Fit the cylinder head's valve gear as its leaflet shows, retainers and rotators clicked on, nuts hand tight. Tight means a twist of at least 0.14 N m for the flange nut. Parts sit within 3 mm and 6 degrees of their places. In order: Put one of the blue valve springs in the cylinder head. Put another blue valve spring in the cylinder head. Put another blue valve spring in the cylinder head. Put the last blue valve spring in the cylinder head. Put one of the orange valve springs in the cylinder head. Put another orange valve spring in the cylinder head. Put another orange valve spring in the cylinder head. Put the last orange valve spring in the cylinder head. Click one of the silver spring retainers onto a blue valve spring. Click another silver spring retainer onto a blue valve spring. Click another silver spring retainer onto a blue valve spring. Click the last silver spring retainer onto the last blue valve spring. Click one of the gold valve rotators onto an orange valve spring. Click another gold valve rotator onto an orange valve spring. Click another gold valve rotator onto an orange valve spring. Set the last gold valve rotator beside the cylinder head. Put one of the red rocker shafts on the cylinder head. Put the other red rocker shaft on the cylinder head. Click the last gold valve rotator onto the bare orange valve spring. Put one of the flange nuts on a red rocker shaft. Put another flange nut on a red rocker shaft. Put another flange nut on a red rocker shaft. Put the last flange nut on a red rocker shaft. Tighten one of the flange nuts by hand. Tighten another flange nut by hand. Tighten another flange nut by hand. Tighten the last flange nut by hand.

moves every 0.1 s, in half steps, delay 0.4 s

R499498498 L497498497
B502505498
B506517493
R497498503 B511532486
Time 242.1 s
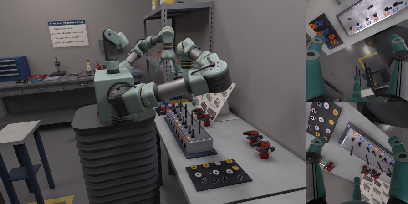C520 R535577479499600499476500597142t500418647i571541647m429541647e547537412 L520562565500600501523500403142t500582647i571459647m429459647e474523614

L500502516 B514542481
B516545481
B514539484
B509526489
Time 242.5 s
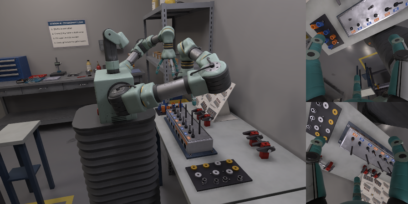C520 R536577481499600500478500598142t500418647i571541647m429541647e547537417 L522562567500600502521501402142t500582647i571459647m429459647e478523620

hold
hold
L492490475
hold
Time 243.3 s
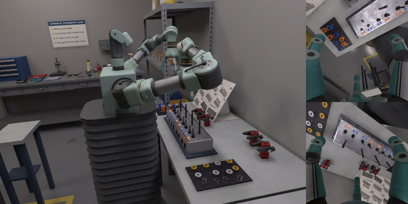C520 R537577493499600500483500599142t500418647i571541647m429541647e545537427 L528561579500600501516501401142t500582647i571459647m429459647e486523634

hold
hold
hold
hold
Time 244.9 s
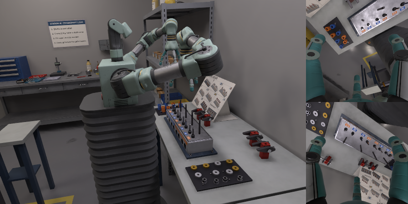C520 R537565496499600499483500598142t500418647i571541647m429541647e545524428 L528550582500600500516500401142t500582647i571459647m429459647e486510635

L495496497
R498500491500498500500t500501501i499499501m501499501 L496504501
R503508476500494500500t500507502i491495503m509495503 L499520511500498500500
R510518453500490500500t500505500i496498500m504498500 L502546524500496500500
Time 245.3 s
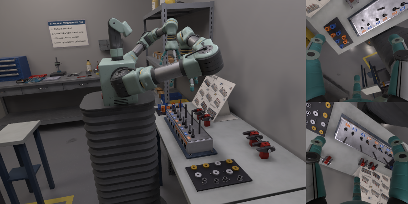C520 R537565495499600499483501598142t500418647i571541647m429541647e545525428 L529550582500600500516500401142t500582647i571459647m429459647e486511635

R517530423500484500500 L505574540500492500500
R523540403500480500500t500506499i496498498m504498498 L506596550500490500500
R528546390500476500500t500509499i492495499m508495499 L507608555500490500500
R530548389502476499500t500509499i491495499m509495499 L507612555502490499500
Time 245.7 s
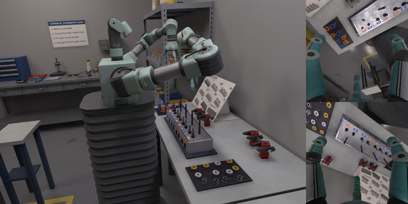C520 R538567492499600499480501598135t500423648i565537649m435537649e544526424 L529554584500600500517500401142t500582647i571459647m429459647e485513636

R527548389500476500500t500508500i491495500m509495500 L504612557502490499500
R527550389499476498500t500506500i490494500m510494500 L503612560502490499500
R527550389499476498500t500506500i491494500m509494500 L502612561500490500500
R525552390499476498500t500506500i490494500m510494500 L503612560500488500500t500498501i497501501m503501501
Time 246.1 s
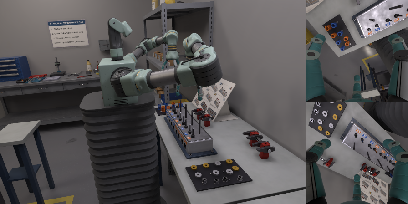C520 R543575474499600500466500594119t500432647i558533647m442533647e535531406 L530573594500600500523500403142t500582647i571459647m429459647e481525643

R526550392499476498500t500507500i491495500m509495500 L502612558500488500500t500494502i492504503m508504503
R525548393499474498500t500508500i492496500m508496500 L504610554500490497500t500494500i495503500m505503500
R523546394500476500500t500508500i491495500m509495500 L503604550500490497500t500491500i494504500m506504500
R520540402500478500500t500508500i492495500m508495500 L503592541500492497500t500493501i490506502m510506502
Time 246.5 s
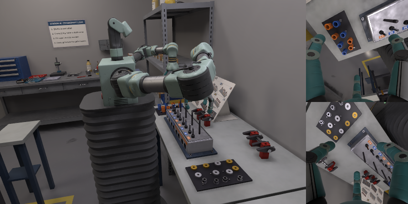C520 R549584454499600500453500588096t500440647i547527647m453527647e522538389 L531593605500600501529501404142t500582647i571459647m429459647e476537648

R517530421499482498500t500509500i496497500m504497500 L501576536502492499500t500499499i499501499m501501499
R513518444499488498500t500512500i496498500m504498500 L500564528502494499500t500494498i494503498m506503498
R507510471499494498500t500505499i492496498m508496498 L499554524500494500500t500493499i495503498m505503498
Rt500501500i498499500m502499500 L498546520t500491500i493504499m507504499
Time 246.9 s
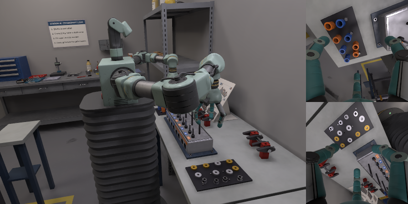C520 R553593435499600500440500580074t500450647i537521647m463521647e510543380 L532613614500600500536500407126t500572648i562464648m438464648e472546651

Rt500504499i496498499m504498499 L499540517500496500500t500492500i491506500m509506500
Rt500513497i488493496m512493496 L499536517t500493500i490506500m510506500
Rt500500501i501501500m499501500 L500534516502496499500t500494500i490506500m510506500
R497496500t500498501i505503501m495503501 L500528513t500494500i490506500m510506500
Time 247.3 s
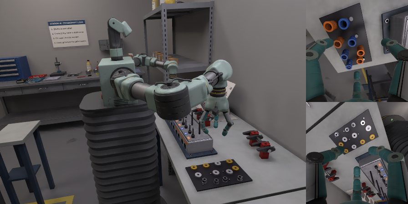C520 R556596428500600500436500577059t500459646i531518646m469518646e506544377 L532624619500600501539501408111t500564647i555468647m446468647e471551651

L501516507t500493500i490506500m510506500
Ri504502501m496502501 L498506501t500492500i490506500m510506500
L497498500499500498500t500492500i489506500m511506500
Lt500489500i489506500m511506500
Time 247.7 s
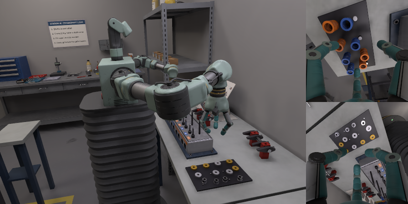C520 R555596428500600499436501577054t500463646i529517646m471517646e506544377 L533630622500600501541501409087t500556647i543475647m457475647e471554651

L497496500t500488500i494503500m506503500
Lt500488500i495503500m505503500
Lt500488500i497502500m503502500
R497496500 L497496500t500493498i488507496m512507496
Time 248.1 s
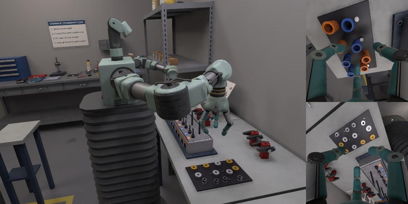C520 R555596428500600499436501577059t500462646i532519646m468519646e507544377 L533631622500600501541500409060t500545647i530483647m470483647e470554651

R496496501 Lt500498500i499501500m501501500
Lt500498500
hold
hold
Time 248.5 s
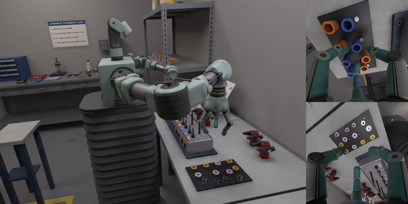C520 R555596428500600499436501577059t500462646i532519646m468519646e506544377 L533631622501600501541500409040t500530646i523487646m477487646e470554651

hold
L499518498t500499500i499500500m501500500
L499538498
L497558500
L498560501t500496500i496502500m504502500
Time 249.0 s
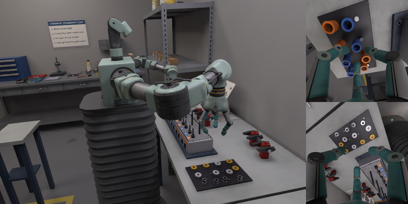C520 R555596428500600499436501577059t500462646i532519646m468519646e506544377 L533631622501600501541500409041t500528646i525486647m475486647e470554651

L498542501t500495500i495503500m505503500
L499520498t500495500
Lt500495500i495503500m505503500
Lt500495500
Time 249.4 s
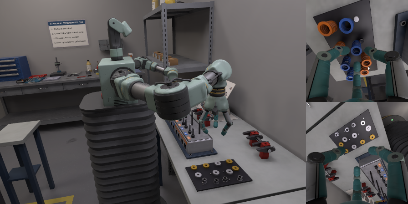C520 R555596428500600499436501577059t500462646i532519646m468519646e506544377 L533639622500600501541500409039t500528646i524486647m476486647e472558650

L497498500t500495498i492505497m508505497
Lt500490495i486508492m514508492
Lt500490495i485509492m515509492
L498494501t500492496i488506494m512506494
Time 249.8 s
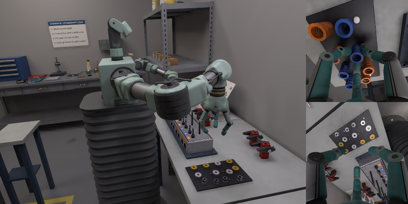C520 R555596428500600499436501577059t500462646i532519646m468519646e506544377 L533643622500600501541500409027t500521647i519489647m482489647e472559650

L498474501
L499448498500498500500
L498414494500496500500i488506494m512507494
L493390482500494500500t500491496i487506493m513507493
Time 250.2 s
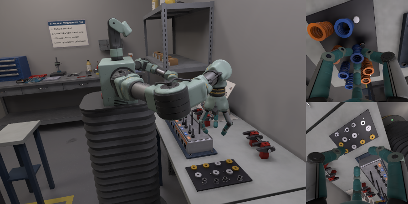C520 R555596428500600499436501577059t500462646i532519646m468519646e506544377 L533643622500600501541500409023t500520646i517491646m483490646e472559650

L484394453500494500500
L476414421500492500500t500489495i485508492m515508491e519466497
L471434394t500487494i483509491m518510490
L471442381501494502500t500485493i481510489m520511488
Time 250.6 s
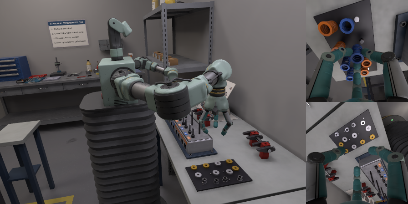C520 R555596428500600499436501577059t500462646i532519646m468519646e506544377 L533630621501600501543500410023t500520646i517491646m483491646e470554651

L473446374501494502500i480510489
L474448373498492501500
L480456371498492501500
R497496500 L486464368498494501500
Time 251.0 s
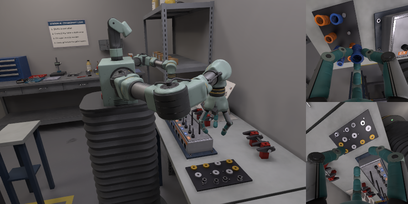C520 R555596428500600499436501577059t500462646i532519646m468519646e506544377 L528617605501600501546501411023t500520646i517491646m483491646e474549650

L496478368500494500500
L507488369500494500500
L514496371498494501500
L518500370498494501500
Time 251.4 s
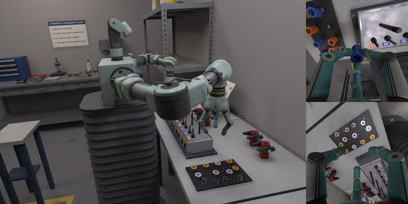C520 R555596428500600499436501577059t500462646i532519646m468519646e506544377 L525609581500600501550501414022t500519645i517491646m483491646e490546642

L518502370497494500500
L518502370499494498500
L518498372499492498500
L518494372
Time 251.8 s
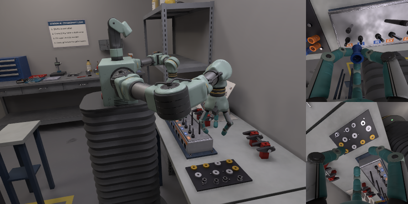C520 R555596428500600499436501577059t500462646i532519646m468519646e506544377 L528608558500600502553501416022t500519645i517491646m483491646e511547625

L520494371499494498500
L518496370499494498500
L518498370499492498500
L518500372
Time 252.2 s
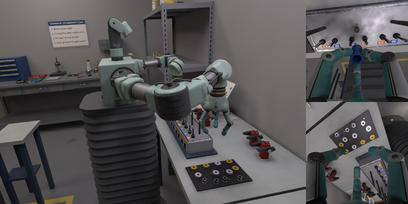C520 R555596428500600499436500577059t500462646i532519646m468519646e506544377 L532608534500600502557501418022t500519645i517491646m483491646e526549604

L524500376499494498500
L526500382499494498500
L524500401499494498500
L518500428i481509489
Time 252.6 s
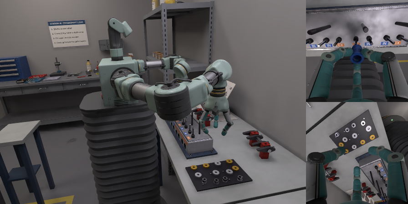C520 R555596428500600499436500577059t500462646i532519646m468519646e506544377 L536608510500600502560501420022t500519645i517491646m483491646e533549580

L510500463
hold
hold
hold
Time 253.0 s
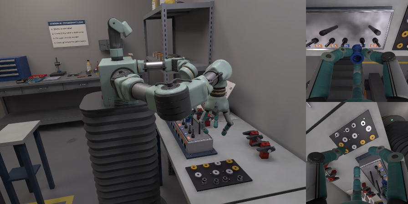C520 R555596427500600499436500577059t500462646i532519646m468519646e507544377 L541609491500600502563501422022t500519645i517491646m483491646e535549561

hold
hold
hold
hold
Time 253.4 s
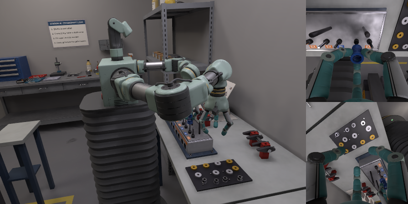C520 R555596428500600499436501577059t500462646i532519646m468519646e507544377 L541609489500600501563501422022t500519645i517491646m483491646e535549559

hold
hold
L497516505
L498536504
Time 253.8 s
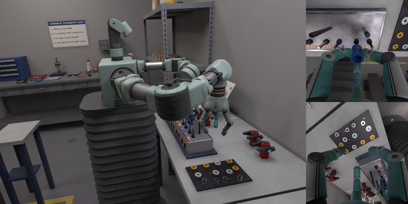C520 R555596428500600499436500577059t500462646i532519646m468519646e507544377 L541609489500600501563501422022t500519645i517491646m483491646e535549559

L498560504
L498570501
L497564503
L496546501t500489495i485506493m515509492e496544498
L497524503t500496499i495502498m505503498e497528500
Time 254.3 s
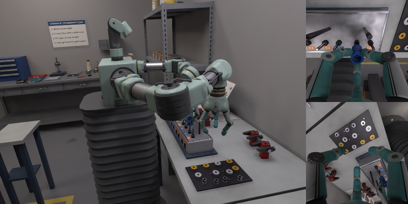C520 R555596428500600499436500577059t500462646i532519646m468519646e507544377 L542615490500600501563501422022t500519645i517491646m483491646e535552560

Lt500501500i501500500m499500500
Lt500502500i502499500m499499500
Lt500503500i503499500m498499500
Lt500504500i503498500m497498500
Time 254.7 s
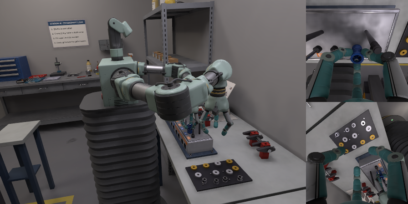C520 R555596428500600499436500577059t500462646i532519646m468519646e507544377 L541625490500600501563501422023t500520646i517490646m482490646e534560560

Lt500506500i505497500m495497500
hold
Lm497498500
L497482503
L496462501
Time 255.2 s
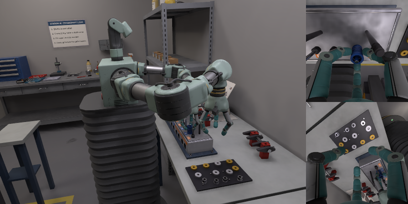C520 R555596428500600499436500577059t500462646i532519646m468519646e507544377 L541625490500600501563501422031t500524646i521488646m479489646e534560560

L493434514
L489416530
L480426564500504500500
L471456593500506500500
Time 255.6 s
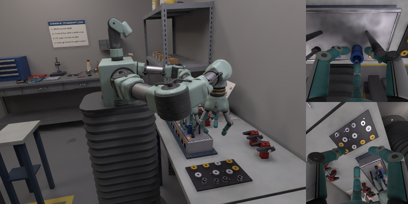C520 R555596428500600499436500577059t500462646i532519646m468519646e507544377 L541624490500600501563501422039t500528646i524486646m476486646e534559560

L467482616498508501500
L472494625500508503500
L476496627501508502500e477500621
L479498625501510502500e469502615
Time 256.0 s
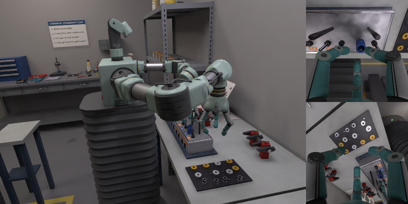C520 R555596427500600499436500577059t500462646i532519646m468519646e507544377 L539611496501600501562500421040t500528646i524486646m476486646e535550569

L481498623501508502500
L479496625501508502500i501499500
L477498629500508500500
L473500630500510500500
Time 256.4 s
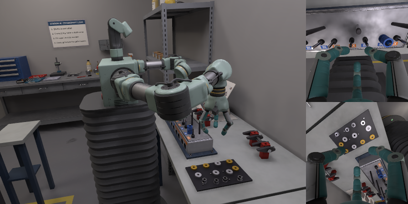C520 R555596428500600499436500577059t500462646i532519646m468519646e507544377 L535610518501600501558500418040t500528646i524486646m476486646e531550591

L474500631500508500500
L477498629501508502500
L479498627501508502500
L481498626501510502500
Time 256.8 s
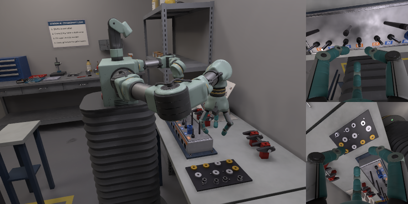C520 R555596428500600499436500577059t500462646i532519646m468519646e506544377 L531610541500600500553500415040t500528646i525486646m476486646e520549614

L491504626502510499500
L505508627502508499500
L523518624500508500500
L537526618500508500500
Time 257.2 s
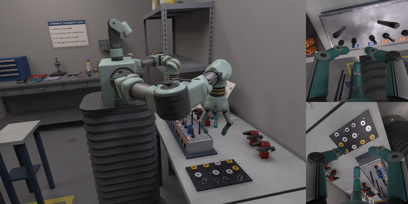C520 R555596428500600499436500577059t500462646i532519646m468519646e506544377 L527610564500600500549500413040t500528646i525486646m476486646e503547633

L547532615500510500500
L551534611502510499500
L554538608502508499500
L555546603502508499500
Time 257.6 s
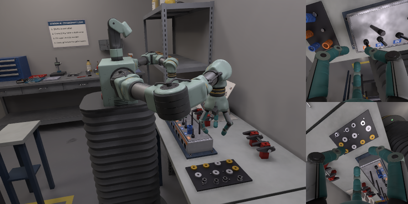C520 R555596428500600499436500577059t500462646i532519646m468519646e506544377 L529612586500600500544500410040t500528646i525486646m476486646e487547644

L552554600502508499500
L547558594502508499500
L536550580502508499500
L526538559502506499500
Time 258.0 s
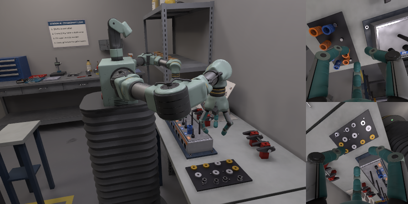C520 R555596428500600499436500577059t500462646i532519646m468519646e506544377 L538619606500600500539500408040t500528646i525486646m476486646e481549647

L515520537
L506508516
hold
hold
